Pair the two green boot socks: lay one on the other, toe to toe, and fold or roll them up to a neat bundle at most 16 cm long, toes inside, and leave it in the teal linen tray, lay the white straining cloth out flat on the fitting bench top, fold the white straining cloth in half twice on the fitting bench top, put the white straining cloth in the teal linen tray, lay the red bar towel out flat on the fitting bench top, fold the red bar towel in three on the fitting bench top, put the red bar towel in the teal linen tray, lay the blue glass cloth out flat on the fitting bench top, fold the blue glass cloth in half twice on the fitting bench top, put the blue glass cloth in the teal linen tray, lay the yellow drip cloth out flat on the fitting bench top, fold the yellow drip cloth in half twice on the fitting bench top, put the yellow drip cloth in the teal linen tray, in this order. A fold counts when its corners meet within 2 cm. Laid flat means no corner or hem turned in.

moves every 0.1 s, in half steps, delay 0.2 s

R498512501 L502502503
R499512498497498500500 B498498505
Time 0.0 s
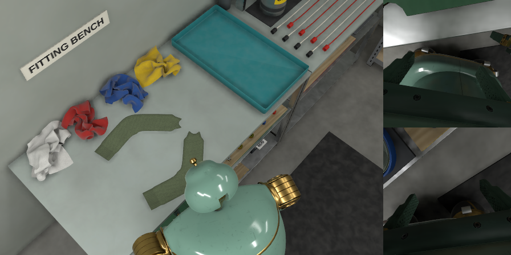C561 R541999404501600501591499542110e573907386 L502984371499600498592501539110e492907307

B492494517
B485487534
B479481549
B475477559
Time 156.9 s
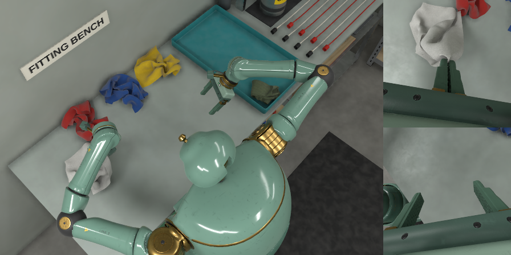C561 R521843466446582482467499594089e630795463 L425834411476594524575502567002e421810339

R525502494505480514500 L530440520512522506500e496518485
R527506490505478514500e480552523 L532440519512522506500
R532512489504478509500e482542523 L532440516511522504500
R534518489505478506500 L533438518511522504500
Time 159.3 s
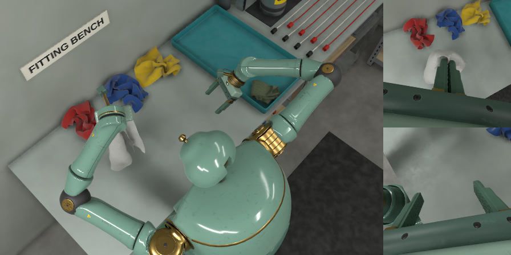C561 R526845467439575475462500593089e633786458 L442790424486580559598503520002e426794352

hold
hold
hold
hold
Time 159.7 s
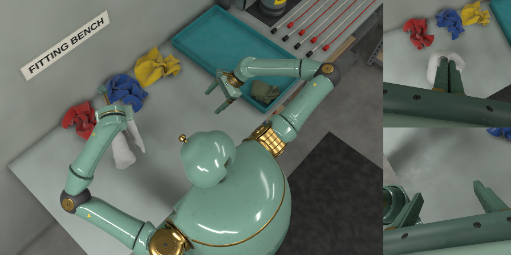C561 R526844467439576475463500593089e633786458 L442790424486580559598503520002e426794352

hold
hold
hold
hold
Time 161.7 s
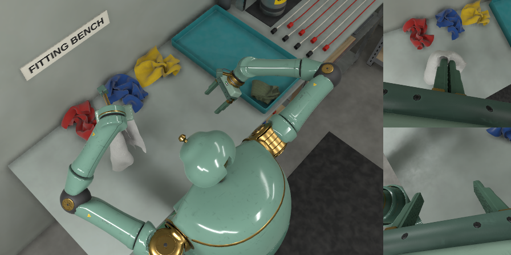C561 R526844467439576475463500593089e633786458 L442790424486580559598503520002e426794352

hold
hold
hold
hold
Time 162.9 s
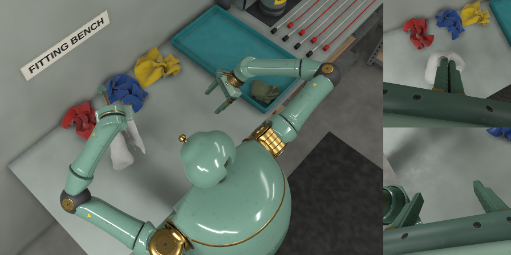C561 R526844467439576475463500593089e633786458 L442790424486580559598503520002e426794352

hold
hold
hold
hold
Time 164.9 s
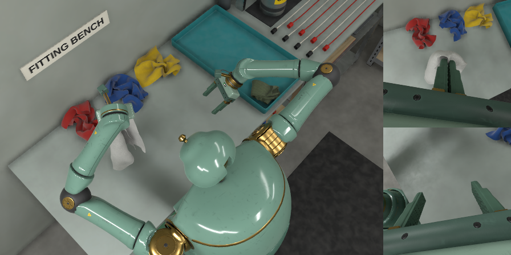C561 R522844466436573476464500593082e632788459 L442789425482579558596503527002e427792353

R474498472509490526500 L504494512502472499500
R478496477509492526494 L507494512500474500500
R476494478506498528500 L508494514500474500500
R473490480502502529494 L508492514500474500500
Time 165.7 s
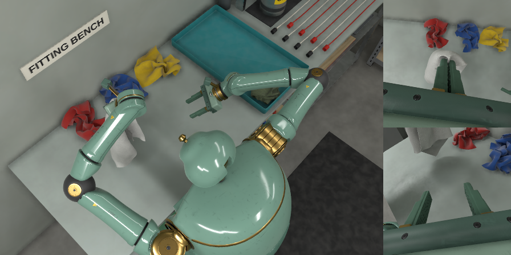C561 R502842458418555484478496597058e627804466 L442788430461579546579503562002e433777356

R471500494496510521500 L507494512500474500500
R468502491496510518495e402650499 L507494512499474498500
R470502490495510516500 L508494511500476500500
R477502492495510514500 L508494511500478500500
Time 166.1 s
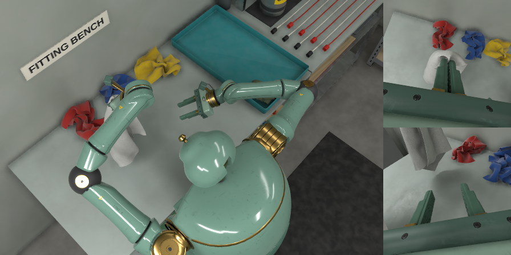C561 R493842455411545488485496599047e622825466 L442787432452579537564503577002e439771360

R485506496497508510500 L509498508500484500500
R493510500498506507500 L509498506502488499500
R502510503 L508498504
R510508507500502503503
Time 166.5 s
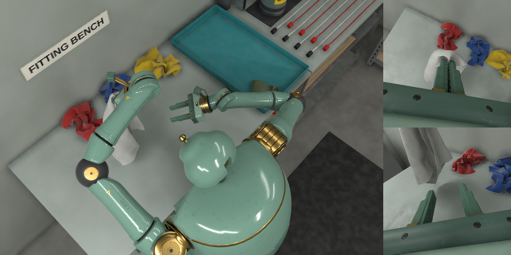C561 R485840452407536493491497600042e614841463 L442786434446579529551503586002e445765362

R513508508498500501500
R512510509498500501494
R512510509
hold
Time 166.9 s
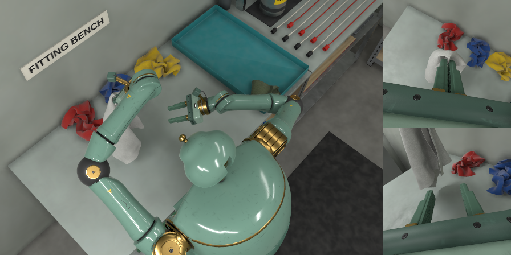C561 R483840451406534494492497600045e613843463 L442786434446579528548502588002e446764363

hold
hold
hold
R514512509
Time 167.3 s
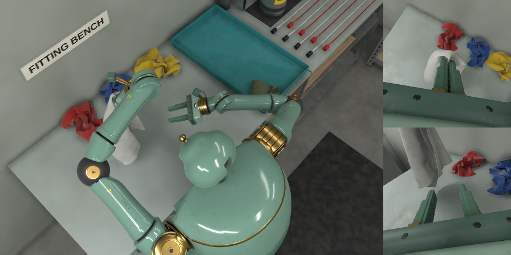C561 R483840451406534493492497600039e613843463 L442786434446579528548502588002e446764363

R517514510
hold
hold
R512510509
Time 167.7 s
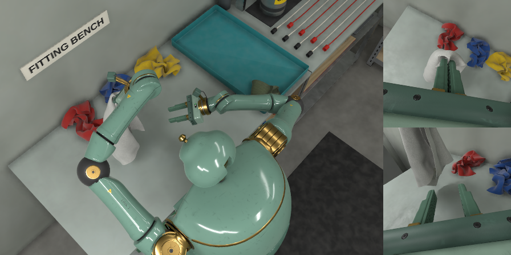C561 R484841451406534493492497600039e614843462 L442786434446579528548502588002e446764363

hold
hold
hold
hold
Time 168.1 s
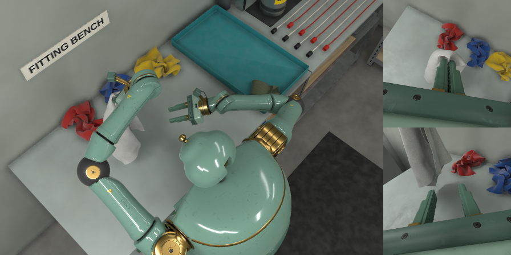C561 R484841451406534493492497600039e614843462 L442786434446579528548502588002e446764363

hold
hold
hold
hold
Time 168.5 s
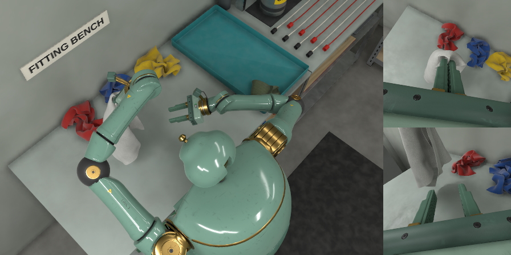C561 R484841451406534493492497600039e614843462 L442786434446579528548502588002e446764363

hold
hold
hold
hold
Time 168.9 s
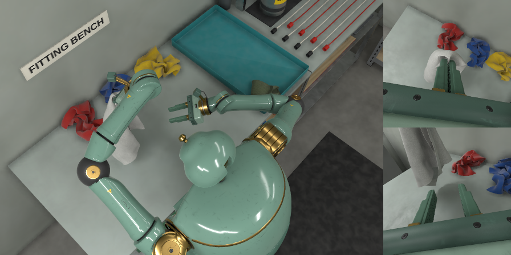C561 R484841451406534493492497600039e614843462 L442786434446579528548502588002e446764363

hold
hold
hold
hold
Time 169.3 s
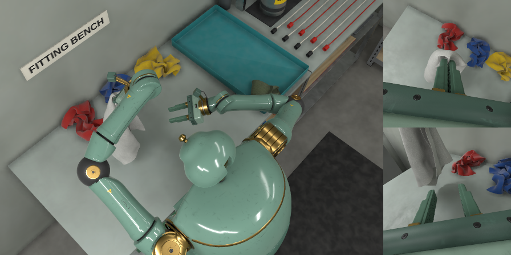C561 R484841451406534493492497600039e614843462 L442786434446579528548502588002e446764363

R506510505498502501500
R498512501498504501500
R489512496498506501500
R484512492498506501503
R477512490498508501500
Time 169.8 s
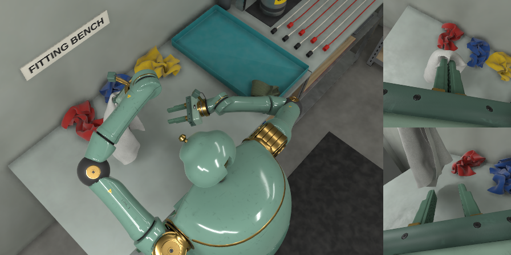C561 R482842450406533495493497600039e613845462 L442786434446579528548502588002e446764363

R472512489497508502495
R470514487497508502500
R472516489498508501500
R473518490498508501500
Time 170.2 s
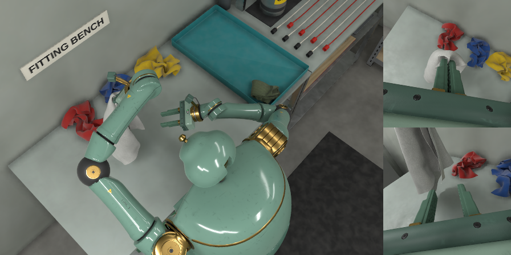C561 R475843446405532499498498600037e603854459 L442786434446579528548502588002e446764363

R472518489498508501500
R473516490498508501500
R474516492498506501503
R473516498498504501500
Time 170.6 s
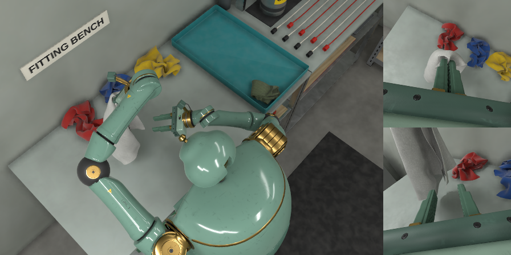C561 R467846443405532504503498600037e592863454 L442786434446579528548502588002e446764363

R470516500498502501497
R470518503
R469518506
R472516509
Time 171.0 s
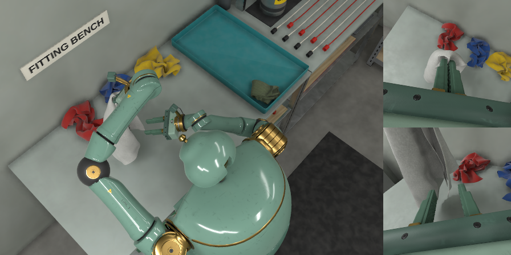C561 R460848441405532505505499600036e584867450 L442786434446579528548502588002e446764363

R473516510
R480514510
R486510508
R495506506
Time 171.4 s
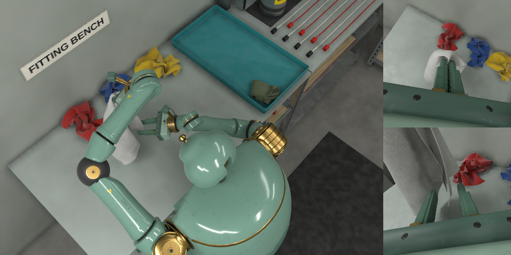C561 R452851442405532505505499600036e577868449 L442786434446579528548502588002e446764363

hold
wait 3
R506506508
hold
hold
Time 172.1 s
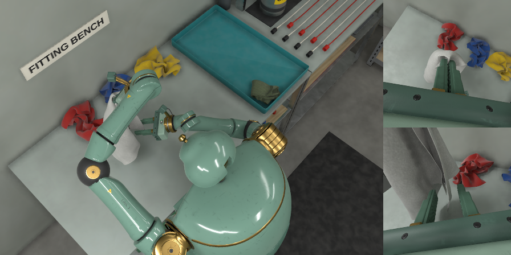C561 R451851443405532505505499600036e575868449 L442786434446579528548502588002e446764363

hold
R506504505498500501464
hold
hold
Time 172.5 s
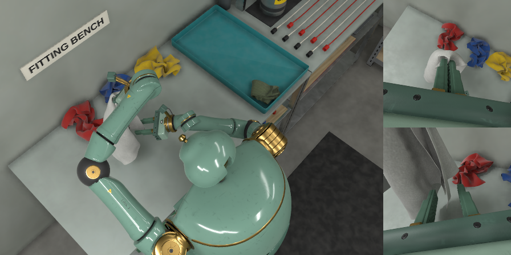C561 R451851443405532505505499600036e576868449 L442786434446579528548502588002e446764363

hold
R505504504500502500500
hold
hold
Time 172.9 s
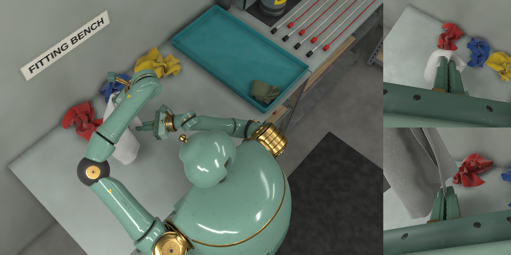C561 R451851443405532505505499600002e576868449 L442786434446579528548502588002e446764363

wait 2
R507502510500500497500 L503500500499504498500
R511500514504498495500 L500500497499508498500
R514496519508496491500 L498502497499512498500
R518494524510494487500 L496504498499518498500
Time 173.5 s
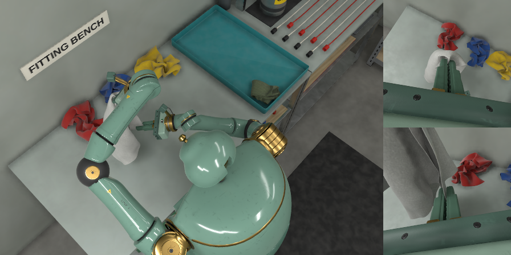C561 R451851444406533506505498600002e576867450 L442786434447580528550502587002e445765363

R520490530512494486500 L493508498496520498500e432570463
R521488534514494485500 L491508494498522497500
R519486536515494484500 L491510494499522498500
R520484533515494484500 L494510495499524498500
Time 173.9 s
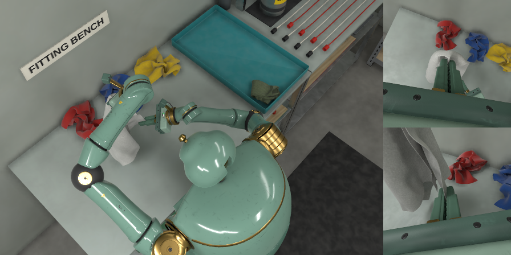C561 R454849448409541505500489599002e576861457 L440787433452581534561503579002e440769361

R520484530514494482500 L495512496496524498500
R520484530514494482500 L493512498498522497500
R517484530514492485500 L493512498498522497500
R517484530514492485500 L494510495498524497500
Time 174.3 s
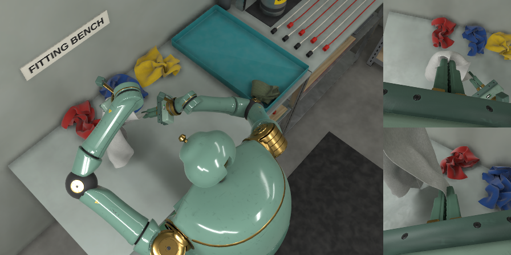C561 R458845454415552506493478597002e576852465 L436790431459582540574503568002e434777358

R518482531515494484500 L492512496496522498500
R520480533515494484500 L492516499496522498500e466576471
R521480534512492483500 L491518502497520500500
R520482537512494483500 L490520503497520500500
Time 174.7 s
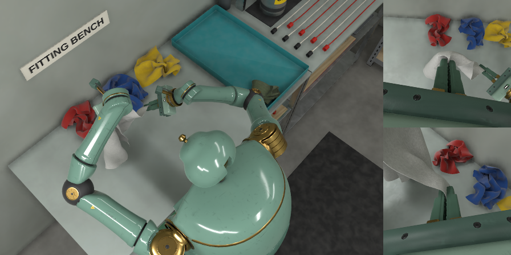C561 R460840460422562508485468593002e575844472 L433793430468584544584503555002e430784356

R519480536514494485500 L491520504496520498500
R518478534514492485500 L492522506498520497500
R515476534514492482500 L490522507498520497500
R512478533515494484500 L489520508497520500500
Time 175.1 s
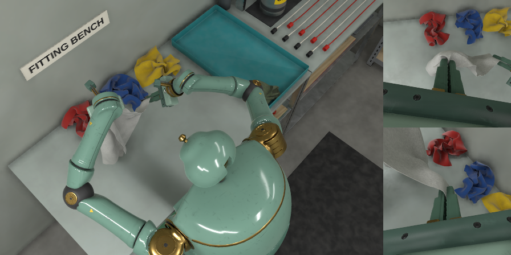C561 R464835467429570511475461589002e574835476 L430797430476585547591503541002e428793355

R510476530515494484500 L492520509497520500500
R510478527514494485500 L493518508497520500500
R505476524514492485500 L492516506497518500500
R502480519515492484500 L492516506497514500500e492548486
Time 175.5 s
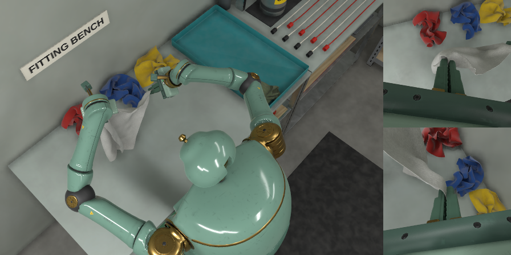C561 R466830473438577516465455582002e571826479 L426802432484586548596503527002e428800356

R500480517515494484500 L494518505497512500500
R500478517514494485500 L494516505497512500500
R499476516514492485500 L493514508497514500500
R501476514515492484500 L494514509497514500500
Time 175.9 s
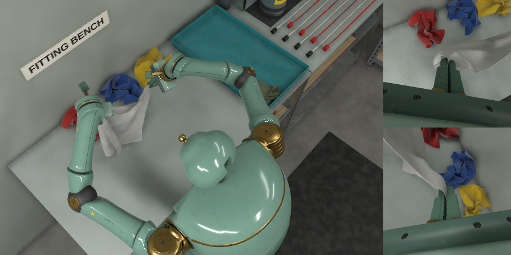C561 R465825477448582522455451574002e565818480 L423806433490587547599503516002e428805357

R502476516515494484500 L494514509497514500500
R501476514514494485500 L494510509497512500500
R504476512512494486500 L496508508498512501500
R506480511510494487500 L500508507498510501500
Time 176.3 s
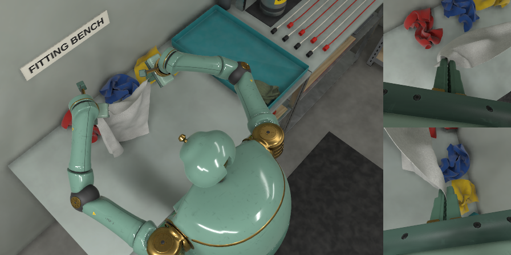C561 R465819480457585529445449566002e560810480 L421810435495589546600502506002e429808358

R504486509510496490500 L501506504500508500500
R503490508507496492500 L502504503500506500500
hold
L504498502
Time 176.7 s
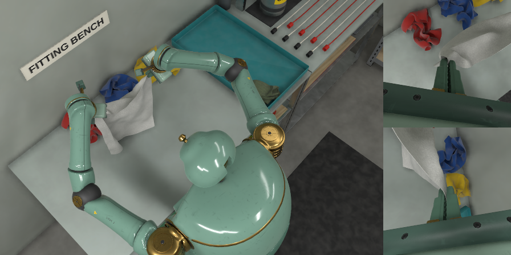C561 R465815482464586535438450560002e556804479 L420811436498589546600503499002e430809359

hold
hold
hold
hold
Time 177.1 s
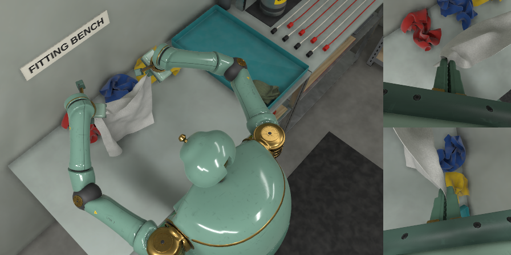C561 R465814482465587535437450559002e555803479 L419812437499589546600503498002e430810360

R504502499 L504498499
R503500498 L503498498
hold
hold
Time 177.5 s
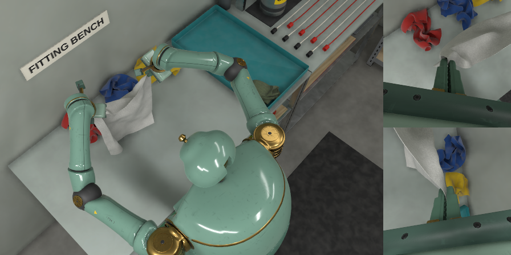C561 R464814482465587535437450559002e555803479 L419812436498589546600503498002e430810360

hold
hold
hold
hold
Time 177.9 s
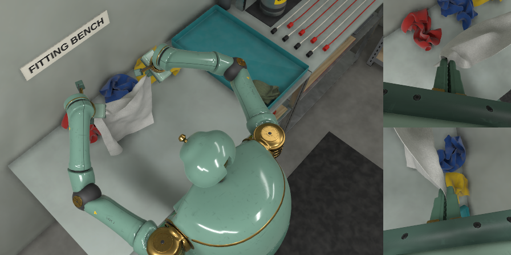C561 R464814481465587535437450559002e555803479 L419811436498589546600503498002e430810359

hold
hold
hold
hold
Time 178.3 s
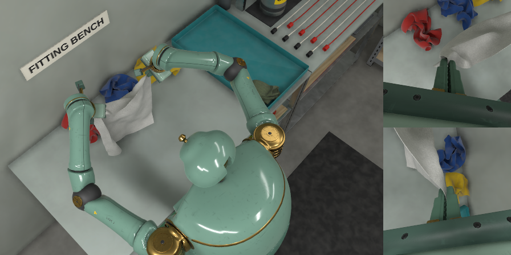C561 R464814481465587535437450559002e555803479 L419811436498589546600503498002e430810359

hold
Le485504476
Le479492466
Re432496473 Le477484460
L504498499499502498500e476482458
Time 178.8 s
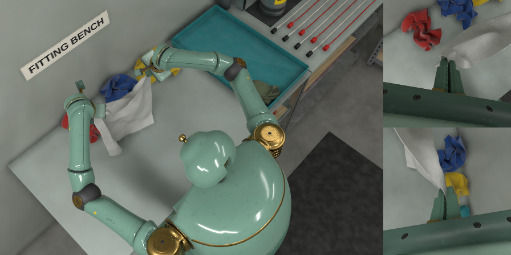C561 R464814481465587535437450559002e555803479 L419812436498589546600503498002e430809359

L504500499496502498500
R505504504 L503500498492500499500e489490478
R507504502 L505502496487500500500
R508506504 L504502495483500498500
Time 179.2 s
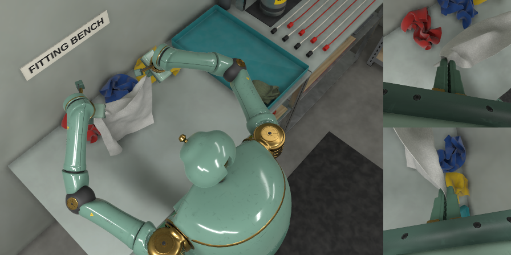C561 R464814481465587535437450559002e554804479 L419812436499590544600502498002e427803355

R505508504 L502504496480500497500
R504508505 L502506496478498497500
R505506504 L502504496476498498500
L504502495476500498500
